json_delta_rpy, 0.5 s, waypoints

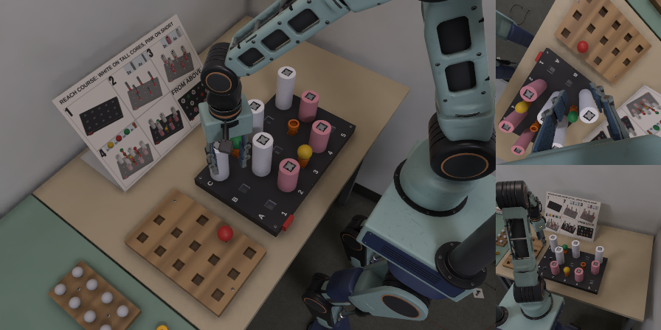R 424 185 191, 1 0 -100, 59 81 0, 54. Camera 84 574 929, 33 -46 -82, -80 -59 0

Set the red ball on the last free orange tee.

{"arm": {"position": {"x": -54.0, "y": 92.3, "z": -89.6}, "rotation": {"roll": 0.4, "pitch": 0.1, "yaw": 6.5}}}
